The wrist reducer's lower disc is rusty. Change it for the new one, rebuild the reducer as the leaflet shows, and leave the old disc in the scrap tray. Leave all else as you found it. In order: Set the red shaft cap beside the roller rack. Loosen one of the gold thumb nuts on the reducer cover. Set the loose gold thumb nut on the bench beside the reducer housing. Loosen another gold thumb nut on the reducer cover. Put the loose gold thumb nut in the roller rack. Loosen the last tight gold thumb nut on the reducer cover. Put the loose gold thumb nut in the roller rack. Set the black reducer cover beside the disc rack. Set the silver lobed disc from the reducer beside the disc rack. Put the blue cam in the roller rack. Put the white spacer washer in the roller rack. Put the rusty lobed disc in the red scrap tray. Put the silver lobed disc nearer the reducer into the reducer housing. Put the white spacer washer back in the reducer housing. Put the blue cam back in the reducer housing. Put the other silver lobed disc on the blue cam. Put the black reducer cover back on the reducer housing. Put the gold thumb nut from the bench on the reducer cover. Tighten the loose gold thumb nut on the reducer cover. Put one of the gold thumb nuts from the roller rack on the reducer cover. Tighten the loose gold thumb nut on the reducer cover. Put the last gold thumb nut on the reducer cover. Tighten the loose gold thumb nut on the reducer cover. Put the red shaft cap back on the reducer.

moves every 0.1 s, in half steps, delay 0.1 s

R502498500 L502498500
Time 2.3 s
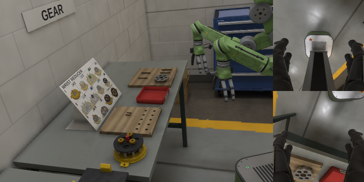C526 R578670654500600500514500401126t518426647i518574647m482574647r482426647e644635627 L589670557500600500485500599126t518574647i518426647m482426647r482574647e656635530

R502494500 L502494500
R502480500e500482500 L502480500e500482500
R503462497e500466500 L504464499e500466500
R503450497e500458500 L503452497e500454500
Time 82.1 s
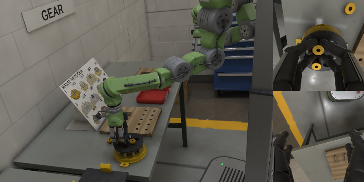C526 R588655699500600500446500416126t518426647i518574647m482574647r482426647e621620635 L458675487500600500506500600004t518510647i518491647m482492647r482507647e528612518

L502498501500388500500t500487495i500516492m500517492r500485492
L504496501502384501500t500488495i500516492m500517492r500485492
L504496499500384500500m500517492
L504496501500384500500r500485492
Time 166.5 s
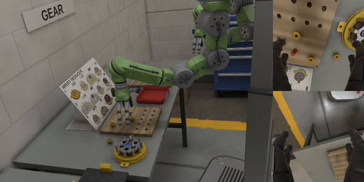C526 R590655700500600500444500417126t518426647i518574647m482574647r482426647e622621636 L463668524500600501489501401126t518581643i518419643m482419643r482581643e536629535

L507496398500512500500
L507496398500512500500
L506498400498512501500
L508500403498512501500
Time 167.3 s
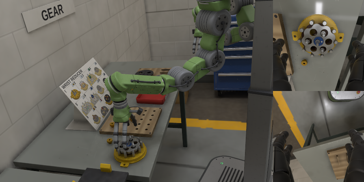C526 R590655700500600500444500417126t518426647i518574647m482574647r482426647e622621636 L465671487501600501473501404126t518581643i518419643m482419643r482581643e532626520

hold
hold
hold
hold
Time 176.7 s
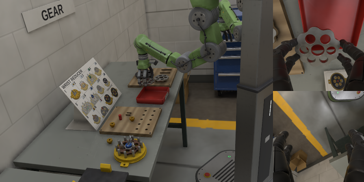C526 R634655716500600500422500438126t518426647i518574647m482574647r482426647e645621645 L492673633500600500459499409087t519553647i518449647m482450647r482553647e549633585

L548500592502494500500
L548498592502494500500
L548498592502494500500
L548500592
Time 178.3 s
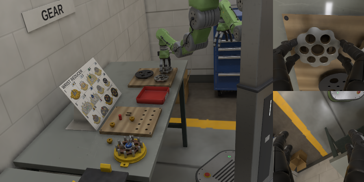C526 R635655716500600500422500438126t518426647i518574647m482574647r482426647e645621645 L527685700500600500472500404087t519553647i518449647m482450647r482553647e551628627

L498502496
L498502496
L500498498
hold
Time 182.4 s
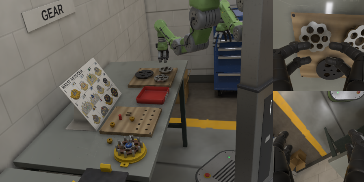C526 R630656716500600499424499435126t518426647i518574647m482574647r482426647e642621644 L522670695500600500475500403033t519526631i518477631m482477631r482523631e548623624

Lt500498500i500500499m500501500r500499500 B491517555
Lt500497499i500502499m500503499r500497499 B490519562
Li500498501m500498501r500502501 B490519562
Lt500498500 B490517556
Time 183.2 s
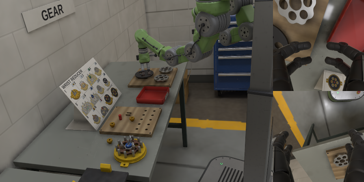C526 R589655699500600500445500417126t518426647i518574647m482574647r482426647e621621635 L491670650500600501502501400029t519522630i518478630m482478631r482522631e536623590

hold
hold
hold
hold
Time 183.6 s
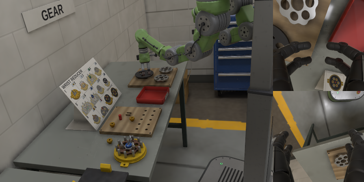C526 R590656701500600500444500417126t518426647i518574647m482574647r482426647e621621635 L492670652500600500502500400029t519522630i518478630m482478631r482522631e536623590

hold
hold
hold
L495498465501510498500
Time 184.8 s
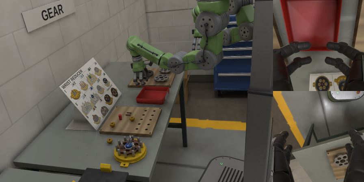C526 R590655700500600500444500417126t518426647i518574647m482574647r482426647e621621635 L484670610511599496457501410029t519522630i518478630m482478631r482522631e538625567

L484498392494534492500
L484500392492534492500
L484500392492534492500
L483500394491534494500
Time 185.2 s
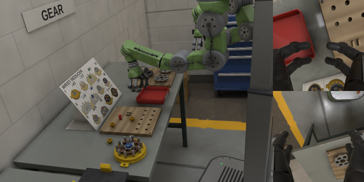C526 R590655700500600500444500417126t518426647i518574647m482574647r482426647e621621635 L481669586514598489436501423029t519522630i518478630m482478631r482522631e539620558

L483500394491534494500
L483498394491536494500
L485498394491536495500
L485498394491534495500
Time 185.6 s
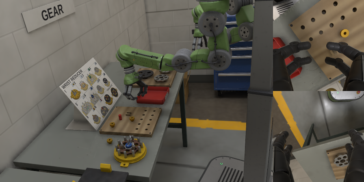C526 R590655700500600500444500417126t518426647i518574647m482574647r482426647e621621635 L477669566515597481420501440029t519522630i518478630m482478631r482522631e540617552

L484500392491534495500
L484500392488534497500
L485498394488534497500e506508477
Re499498502 L485498394490534497500e506518477
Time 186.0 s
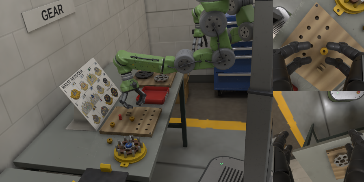C526 R590655700500600500444500417126t518426647i518574647m482574647r482426647e621621635 L473669540511595471406500465029t519522630i518478630m482478631r482522631e541617545

L485498394490534497500
L486498393488536499500
L486498393489536501500
L485498394489534501500
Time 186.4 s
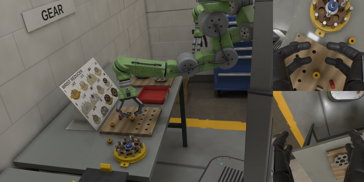C526 R590655700500600500444500417126t518426647i518574647m482574647r482426647e621620635 L469669516504593463400500491029t519522630i518478630m482478631r482522631e543620540

L485500394489534501500
L485500394489534501500
L486502397489534501500
L489510410491530504500
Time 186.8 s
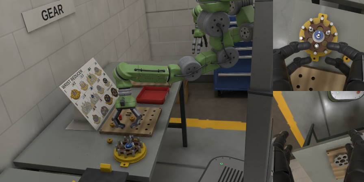C526 R590655700500600500444500417126t518426647i518574647m482574647r482426647e621620635 L465670494494590457401501516029t519522630i518478630m482478631r482522631e544622535

L491516427493524504500
L496512460493514502500
L499504487
hold
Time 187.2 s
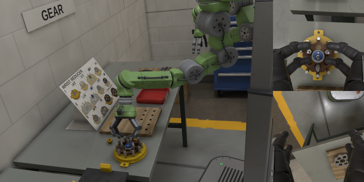C526 R590655699500600500444500417126t518426647i518574647m482574647r482426647e621620635 L463672484488588455404500527029t519522630i518478630m482478631r482522631e545624532

L502498501
hold
hold
hold
L504498501
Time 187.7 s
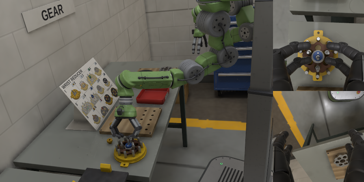C526 R590655700500600500444500417126t518426647i518574647m482574647r482426647e621620635 L463672484487588454404500527029t519522630i518478630m482478631r482522631e545624532

hold
hold
hold
L502518501502500501500
L502536501
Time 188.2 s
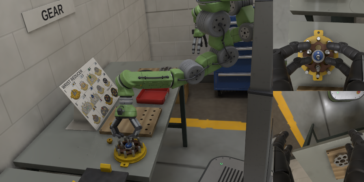C526 R590655700500600500444500417126t518426647i518574647m482574647r482426647e621620635 L463673484487588455404500527029t519522630i518478630m482478631r482522631e546625533

L502542499
L502542499
L502532501
L502520501
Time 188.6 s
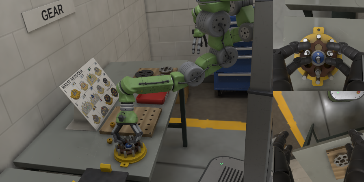C526 R590655700500600500444500417126t518426647i518574647m482574647r482426647e621620635 L464682484488589455404500527029t519522630i518478630m482478631r482522631e546628533

hold
hold
hold
L502500501t500497500i500503500m500503500r500497500
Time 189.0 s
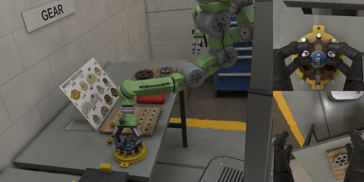C526 R590655700500600500444500417126t518426647i518574647m482574647r482426647e621620635 L463684484487588455404500527029t519522630i518478630m482478631r482522631e546629533

L502502501t500495500i500505500m500505500r500495500
Lm500505500r500495500
Lt500497500i500505500m500499500r500501500
L502502499t500498500i500504500m500499499r500501499
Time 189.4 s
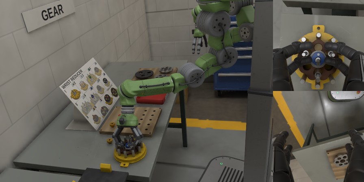C526 R590655700500600500444500417126t518426647i518574647m482574647r482426647e621620635 L463684484487588455404500527019t519518630i518482630m482479631r482521631e546629533

Lt500498500
L502500499t500502499i500501499m500503499r500497499
Lt500500499i500504498m500507498r500493498
L502498501t500497498i500507496m500510497r500489497
Lt500495498i500508496m500511496r500488496
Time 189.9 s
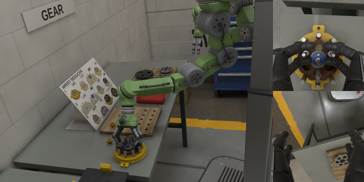C526 R590655700500600500444500417126t518426647i518574647m482574647r482426647e621620635 L463684484487589455404500527016t519518630i518485630m482479630r482521630e546629533

Lt500496498
Lm500511495r500489495
hold
hold
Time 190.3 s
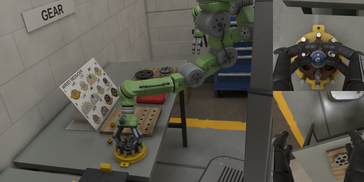C526 R590655700500600500444500417126t518426647i518574647m482574647r482426647e621620635 L463684484487588455404500527004t519512627i518493626m482480630r482520630e546629533

L502478499
L502458499
L502452499
L503456503
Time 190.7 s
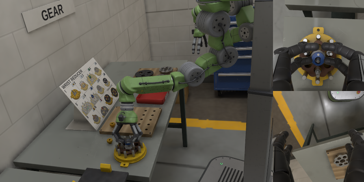C526 R590655700500600500444500417126t518426647i518574647m482574647r482426647e621620635 L463677484487588455404500527003t519512627i518493626m482480630r482520630e546626533

L503462513
L503468526e502480507
L506476547
L511486567
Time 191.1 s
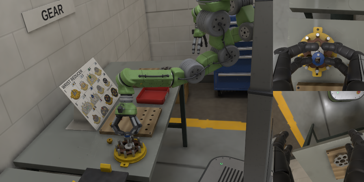C526 R590655700500600500444500417126t518426647i518574647m482574647r482426647e621620635 L464670490487588455404500527003t519512627i518493626m482480630r482520630e547623534

L512492584
L512496594
L508498600501500498500e506510522
L506500601
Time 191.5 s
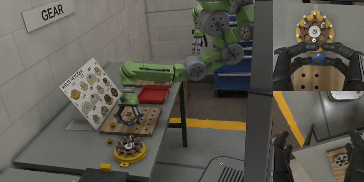C526 R590655700500600500444500417126t518426647i518574647m482574647r482426647e621620635 L466669508487588455404500527003t519512627i518493626m482480630r482520630e550623538

L506498599
L510498600
L517500600
L521498599
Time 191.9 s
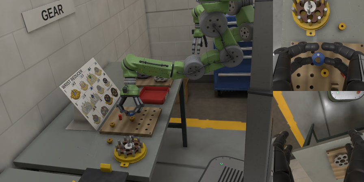C526 R590655700500600500444500417126t518426647i518574647m482574647r482426647e621620635 L468669533487588455404500527003t519512627i518493626m482480630r482520630e551624545

L519498598
L515500599
L513502599
L511508596
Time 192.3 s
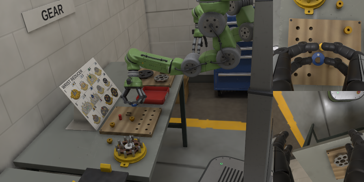C526 R590655700500600500444500417126t518426647i518574647m482574647r482426647e621620635 L472669555487588454404500527003t519512627i518493626m482480630r482520630e549623551

L511528584
L508550564
L505572535
L504584509
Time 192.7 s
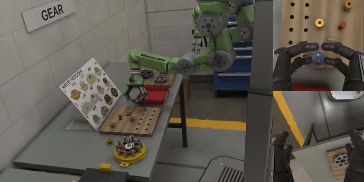C526 R590655700500600500444500417126t518426647i518574647m482574647r482426647e621620635 L473677569488588454404501527003t519512627i518493626m482480630r482520630e547624556

L503564497
L501536496
L501516496
hold
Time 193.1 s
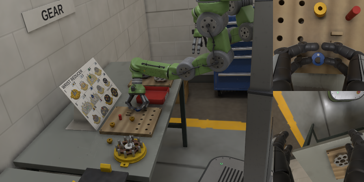C526 R590655700500600500444500417126t518426647i518574647m482574647r482426647e621620635 L473689569488588455404501527003t519512627i518493626m482479630r482520630e546630557

hold
hold
Lt500502500i500498501m500509496r500491496
Lt500507502i500491503m500503499r500497499
Lt500512503i500483504m500496500r500505500
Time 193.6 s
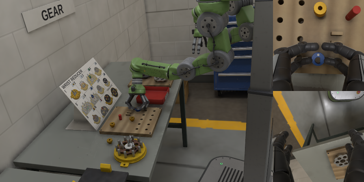C526 R590655700500600500444500417126t518426647i518574647m482574647r482426647e621620635 L473689569487589455404500527008t519515628i518491627m482479630r482520630e547631556

Lt500513504i500482504m500494501r500507501
Lt500508502m500493501r500508501
Lm500493501r500507501
Lt500501499r500506501
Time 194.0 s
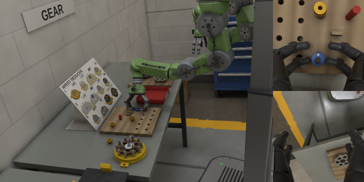C526 R590655700500600500444500417126t518426647i518574647m482574647r482426647e621620635 L473689569487589455404500527036t519527631i518475630m482475630r482525630e547631556

Lm500495501
Lm500496502r500504502
Lm500497502
hold
Lm500498502
Lr500502502
L501504496m500499502
Lr500501502
L501494496t500502500i500497500m500496501r500504501
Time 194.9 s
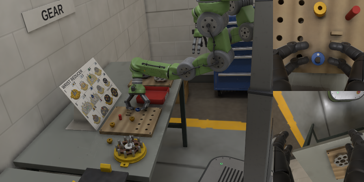C526 R590655700500600500444500417126t518426647i518574647m482574647r482426647e621620635 L473689570487589455404500527038t519527630i518473631m482472631r482528631e547631556

L501474496m500496501r500505501
L501444496m500498500r500502500
L502416494m500501499r500499499
L499416475
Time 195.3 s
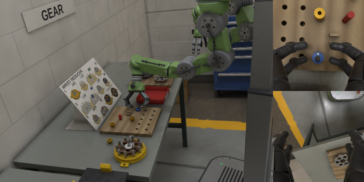C526 R589655700500600500444500417126t518426647i518574647m482574647r482426647e621620635 L473681569487589455404500527043t519529630i518471631m482469632r482532632e547626556

L494442438r500498499
L491470411
L490488398
L489496395e515498469
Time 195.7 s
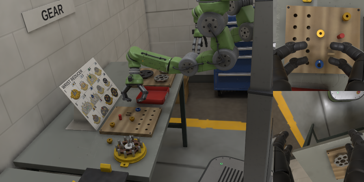C526 R590655700500600500444500417126t518426647i518574647m482574647r482426647e621620635 L472670555487589456404500527043t519529630i518471631m482470631r482530631e550624550

L486498397
L485498401
L483500400
L484500398
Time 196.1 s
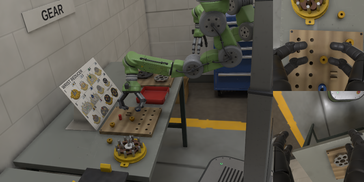C526 R590655700500600500444500417126t518426647i518574647m482574647r482426647e621620635 L468670533488589456404500527043t519529630i518470631m482470631r482530631e551624544

L488498397
L495498397
L498498398
L497498398
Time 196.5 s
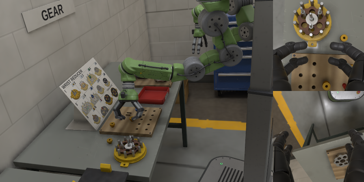C526 R590655700500600500444500417126t518426647i518574647m482574647r482426647e621620635 L466670510488589456404501527043t519529630i518470631m482470631r482530631e549625539

L492498398
L492506409
L492516423
L496516447
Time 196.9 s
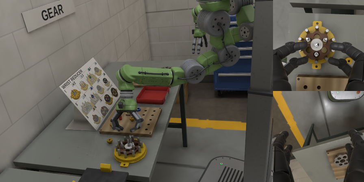C526 R590655700500600500444500417126t518426647i518574647m482574647r482426647e621620635 L464670491488589456404501527043t519529630i518470631m482470631r482530631e546625534

L500508477
hold
hold
hold
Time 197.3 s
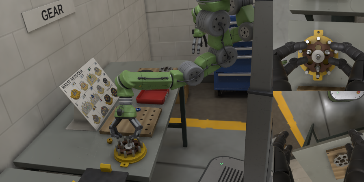C526 R590655700500600500444500417126t518426647i518574647m482574647r482426647e621620635 L463673484488589455404500527043t519529630i518470631m482470631r482530631e545626532

hold
hold
L500500500
hold
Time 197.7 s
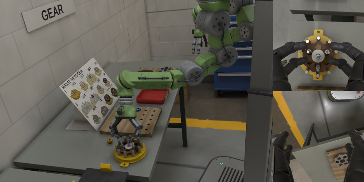C526 R590655700500600500444500417126t518426647i518574647m482574647r482426647e621620635 L463673484488589455404500527043t519529630i518470631m482470631r482530631e545626532

L502498501
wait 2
L504518501499500502500
L504538501
L502546501
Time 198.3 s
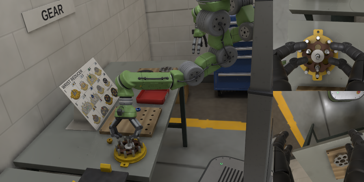C526 R590655700500600500444500417126t518426647i518574647m482574647r482426647e621620635 L463674484487588455404500527043t519529630i518470631m482470631r482530631e545627533

L501544498
L502534499
L502522501
L502508501
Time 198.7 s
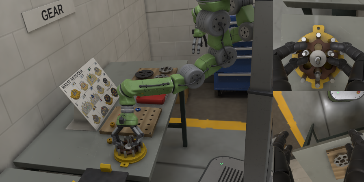C526 R590655700500600500444500417126t518426647i518574647m482574647r482426647e621620635 L463684484487588455404500527043t519529630i518470631m482470631r482530631e546631533

hold
Lm500501500
hold
Lt500497500i500503500m500503500r500497500
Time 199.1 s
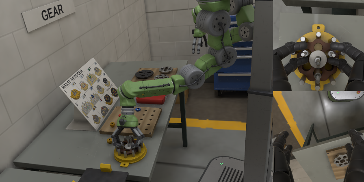C526 R590655700500600500444500417126t518426647i518574647m482574647r482426647e621620635 L463685484487588455404500527043t519529630i518470631m482470631r482530631e546631533

Lt500491500i500508500m500508500r500492500
Lt500499500i500502499m500502499r500498499
L504498499t500498499i500504498m500505498r500496498
Li500503498r500497498
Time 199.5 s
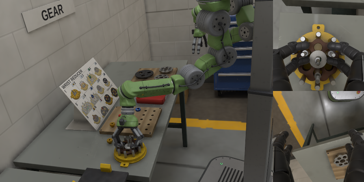C526 R590655700500600500444500417126t518426647i518574647m482574647r482426647e621620635 L463685484487588455404500527034t519525630i518475630m482474631r482526630e546631533

L502498501t500498499i500504499m500505499r500496499
Lt500498500m500505499r500495499
Li500503499m500506498r500494498
Lt500498500i500503499m500507498r500493498
